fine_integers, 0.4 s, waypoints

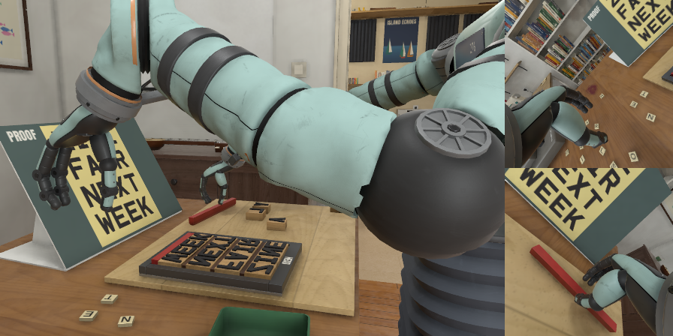R 645 -208 52, -1 0 -100, 99 -15 -1, 25, tips 12 21 104, 17 58 105, 3 58 105. L 570 363 201, 0 0 -100, -100 0 0, 48, tips 13 -9 105, 18 -70 105, 4 -70 105. Base. Camera 261 720 313, 28 -94 -17, -96 -29 0
64490,-20789,5222,-23766,-20502,70,2497,1214,2053,10410,1732,5792,10550,348,5829,10512,57023,36348,20146,-22190,22206,-29,4846,1274,-882,10462,1806,-6987,10537,352,-6990,10518,0,0,0

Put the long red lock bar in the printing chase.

64553,-20751,3845,-23758,-20517,58,2713,1222,1913,10412,1730,5900,10550,350,5902,10511,57031,36355,20141,-22193,22210,-32,4904,1279,-850,10461,1805,-6915,10537,356,-7007,10521,12,-2,1
